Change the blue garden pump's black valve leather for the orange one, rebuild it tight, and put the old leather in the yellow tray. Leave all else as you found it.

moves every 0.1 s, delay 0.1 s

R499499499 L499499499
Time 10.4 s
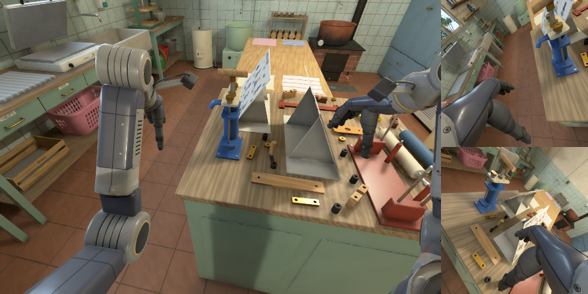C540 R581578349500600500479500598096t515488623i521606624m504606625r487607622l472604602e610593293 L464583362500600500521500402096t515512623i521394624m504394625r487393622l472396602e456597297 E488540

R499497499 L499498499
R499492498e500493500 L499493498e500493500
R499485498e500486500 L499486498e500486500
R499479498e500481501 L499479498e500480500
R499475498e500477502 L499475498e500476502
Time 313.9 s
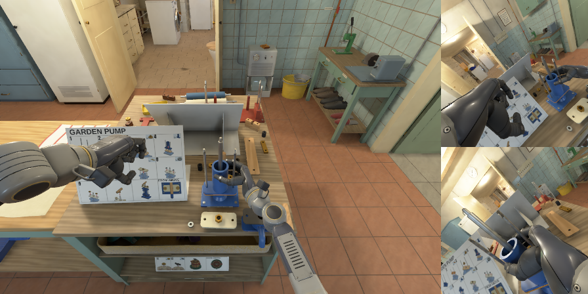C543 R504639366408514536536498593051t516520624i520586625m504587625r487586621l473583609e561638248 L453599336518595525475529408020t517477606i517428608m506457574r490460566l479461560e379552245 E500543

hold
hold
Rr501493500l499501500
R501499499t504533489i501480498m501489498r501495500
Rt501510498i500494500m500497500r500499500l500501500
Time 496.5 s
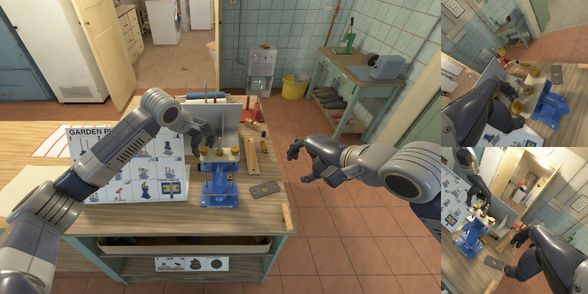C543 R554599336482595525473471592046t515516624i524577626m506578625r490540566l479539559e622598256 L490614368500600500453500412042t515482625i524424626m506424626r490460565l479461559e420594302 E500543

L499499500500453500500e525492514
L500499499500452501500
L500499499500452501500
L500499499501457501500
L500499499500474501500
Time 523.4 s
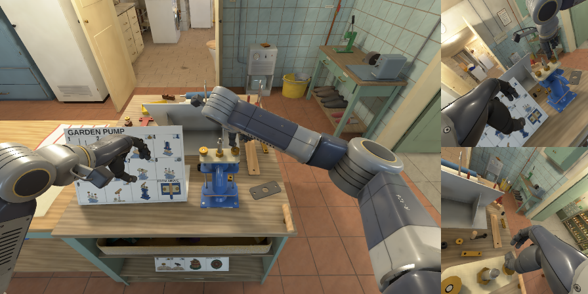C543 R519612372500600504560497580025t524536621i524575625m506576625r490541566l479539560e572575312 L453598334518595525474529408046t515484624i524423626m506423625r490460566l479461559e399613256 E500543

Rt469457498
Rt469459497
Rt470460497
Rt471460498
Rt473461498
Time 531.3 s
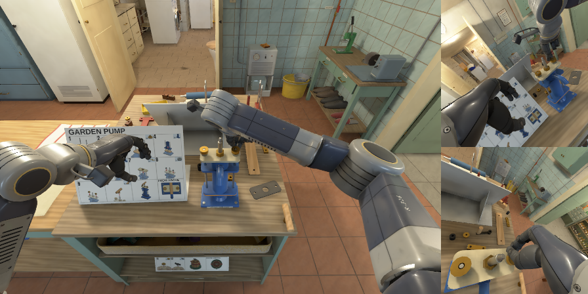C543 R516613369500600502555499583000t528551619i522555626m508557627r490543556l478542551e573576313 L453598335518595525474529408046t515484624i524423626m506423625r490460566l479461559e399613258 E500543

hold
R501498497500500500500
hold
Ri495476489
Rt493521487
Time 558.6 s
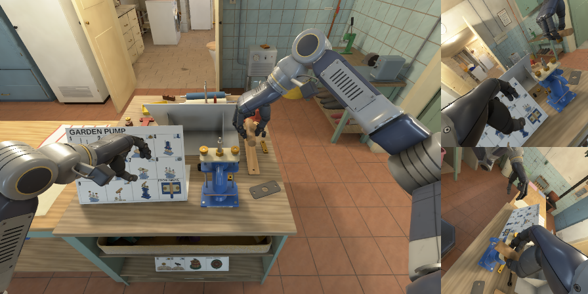C543 R522590361501600500400501498016t515529624i524560625m506559626r490543555l478542551e592566308 L453598336518595525474529408046t515484624i524423626m506423625r490460566l479461559e399613259 E500543

R464501513e465493513
R472502511e471495509
R484506506
R494510502
R500508499
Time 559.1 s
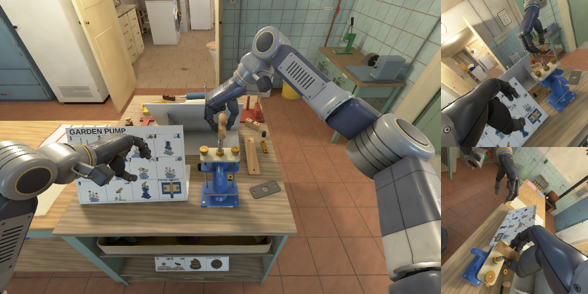C543 R505591368501600500400501498016t515529624i524560625m506559626r490543555l478542551e576563314 L453598336518595525474529408046t515484624i524423626m506423625r490460566l479461559e399613259 E500543

hold
R502499499
hold
hold
R500499498501499500500
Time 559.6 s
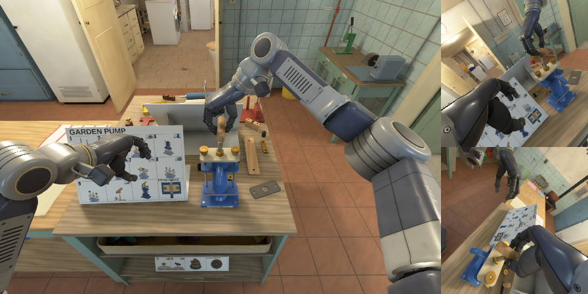C543 R504594368501600501400501498016t515529624i524560625m506559626r490543555l478542551e576564314 L453598336518595525474529408046t515484624i524423626m506423625r490460566l479461559e399613259 E500543

R499500497501498501500
R498500496501498501500
R499500496501498501500
R500500497
Rt502529489
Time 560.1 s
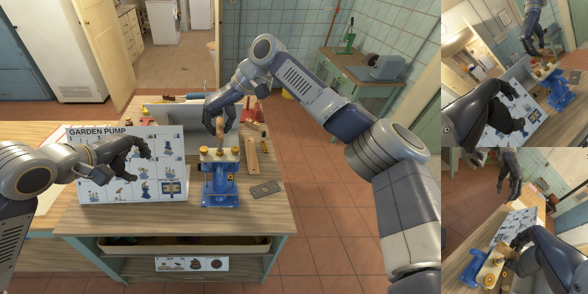C543 R503594367499600502400499495016t515529624i524560625m506559626r490543555l478542551e576565314 L453598336518595525474529408046t515484624i524423626m506423625r490460566l479461559e399613259 E500543

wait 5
R501500498
hold
hold
hold
R501499499500501500500
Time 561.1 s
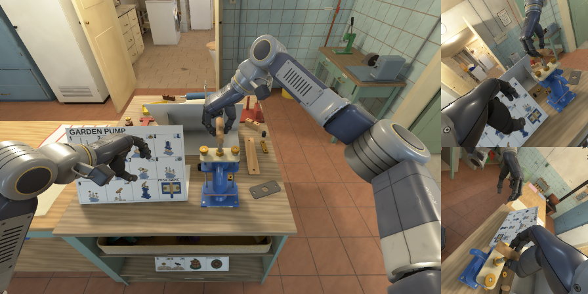C543 R503594367499600502400499495016t515529624i524560625m506559626r490543555l478542551e576565314 L453598336518595525474529408046t515484624i524423626m506423625r490460566l479461559e399613259 E500543

R502500499
R502501498
R501501497
R501500497
R502500497
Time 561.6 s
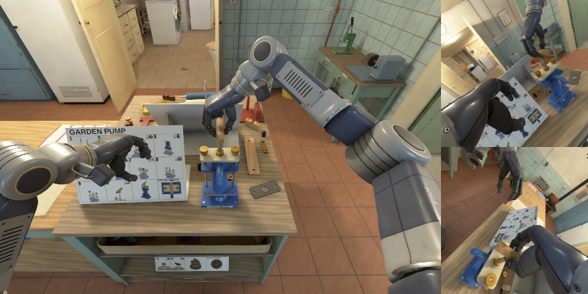C543 R503595367499600502400499496016t515529624i524560625m506559626r490543555l478542551e577566314 L453598336518595525474529408046t515484624i524423626m506423625r490460566l479461559e399613259 E500543

R502500498
R501501499
R500501500
R500501500
R500501499
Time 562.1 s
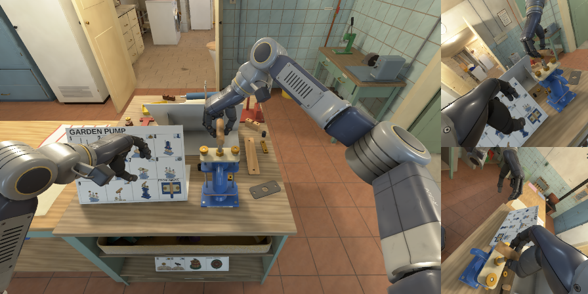C543 R503596367499600502400499496016t515529624i524560625m506559626r490543555l478542551e577566314 L453598336518595525474529408046t515484624i524423626m506423625r490460566l479461559e399613259 E500543

R500501498
hold
hold
R501502498500501500500
R500504497500501499500
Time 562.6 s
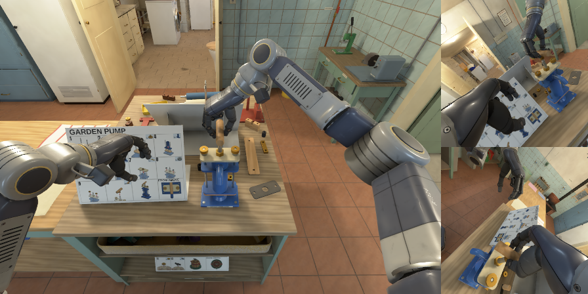C543 R503596367499600502400499496016t515529624i524560625m506559626r490543555l478542551e577566314 L453598336518595525474529408046t515484624i524423626m506423625r490460566l479461559e399613259 E500543

R500505498
R500504499
R501504499
R501503498
R502504499
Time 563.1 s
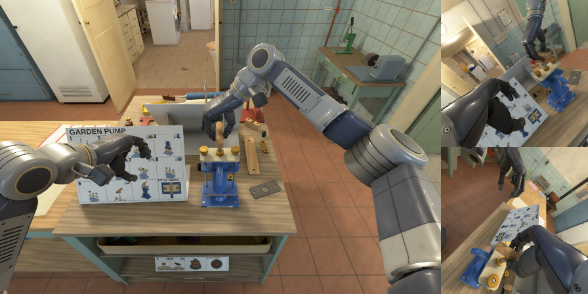C543 R503599367500600502400500497016t515529624i524560625m506559625r490543555l478542551e577568314 L453598336518595525474529408046t515484624i524423626m506423625r490460566l479461559e399613259 E500543

hold
R501504499
hold
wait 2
R502500499
R502496499
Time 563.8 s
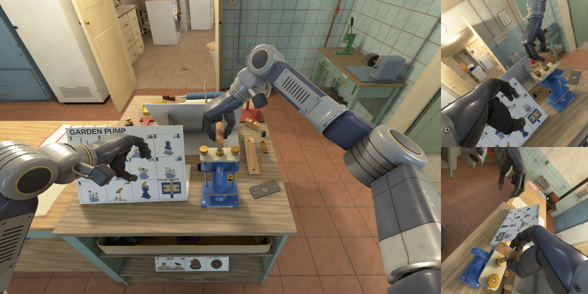C542 R503599367500600502400500497016t515529624i524559625m506559625r490543555l478542551e577568314 L453598336518595525474529408046t515484624i524423626m506423625r490460566l479461559e399613260 E500543

R501491499
R500488498
R500490497
R500495496
hold
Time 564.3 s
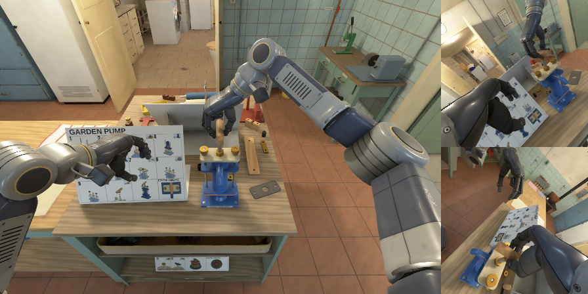C543 R503596367500600502400500497016t515528624i524559625m506559625r490543555l478542551e577566314 L453598336518595525474529408046t515484624i524423626m506423625r490460566l479461559e399613259 E500543

hold
hold
R501502499
R500506499
R500507499
R500505499
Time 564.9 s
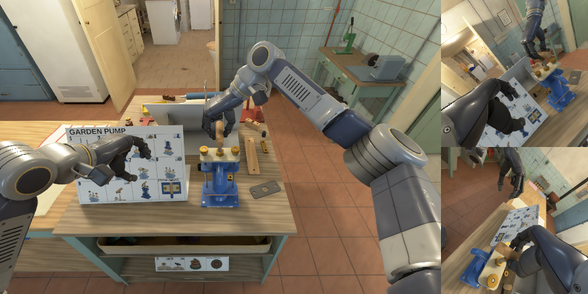C543 R503598367500600502400500497016t514528624i524559625m506559625r490543555l478542551e577567314 L453598336518595525474529408046t515484624i524423626m506423625r490460566l479461559e399613259 E500543

R501501498
Ri497485494m500485493e501496500
hold
hold
R501498498
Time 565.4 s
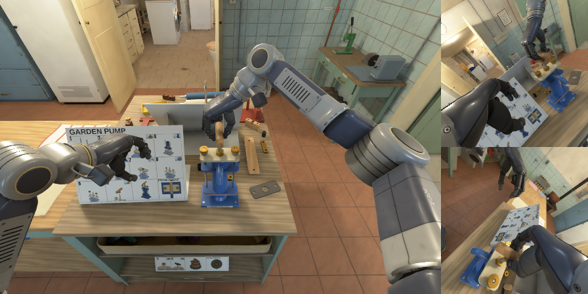C543 R503599367500600502400500497016t514529624i523559625m507559626r490543555l478542551e577567314 L453598336518595525474529408046t515484624i524423626m506423625r490460566l479461559e399613259 E500543

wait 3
R501500498t503526491i499487495m498487494
Rt501511497i500495498m499495498
Rt500499500i500501500m500501500
Rt500498500i499502500m501502500
Rt500497500i499503500m501503500
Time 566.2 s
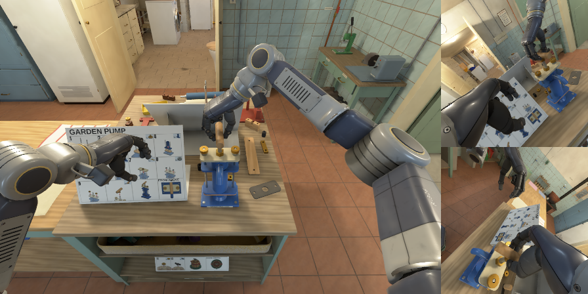C543 R503599367500600502400500497019t514527624i523561625m507561626r490543555l478542551e577567314 L453598336518595525474529408046t515484624i524423626m506423625r490460566l479461559e399613259 E500543

R500499499t500497500i499504500m500504500
Rt501491500i500511500m500512500r500498504l501498502
R501499499t501487500i501516500m499517499l500499502
Rt501490500r500498507l500499504
Rt500496500r500500504l500499503
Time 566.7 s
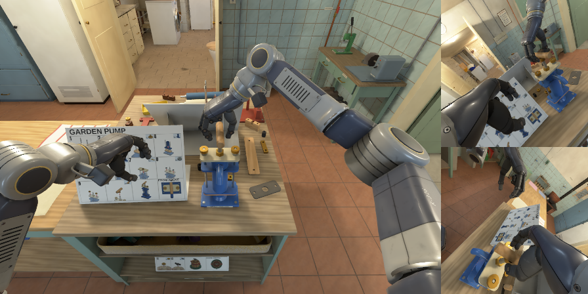C543 R503599367500600502400500497044t515516624i523574625m507575625r490541559l478541553e577567314 L453598336518595525474529408046t515484624i524423626m506423625r490460566l479461559e399613260 E500543

Rr500500503l501498504
Rt500501500i500501500r500500502l501498503
Rr500500502l501499504
R501491499m500499500r500500502l501500502
R502481500r500500502
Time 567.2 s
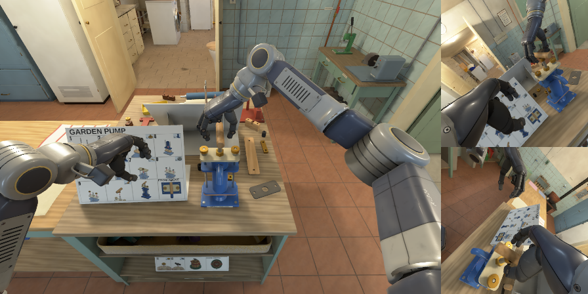C543 R503598367500600502400500497050t515514624i523579625m507580625r490541564l479539558e577567314 L453598336518595525474529408046t515484624i524423626m506423625r490460566l479461559e399613260 E500543

R513478499l500500501
R527482497r500499501
R540489497e524497493
R548496497e528499490
R552500497e530501487
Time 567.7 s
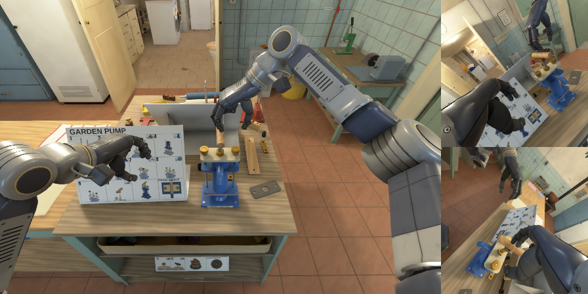C543 R516590367500600502400500497050t515514624i523579625m507579625r490540566l478539560e583564312 L453598336518595525474529408046t515484624i524423626m506423625r490460566l479461559e399613260 E500543

R553502497500501500500
R549506499500505499500
R542511503499511500500
R530516507499514500500
R518518510500516500500
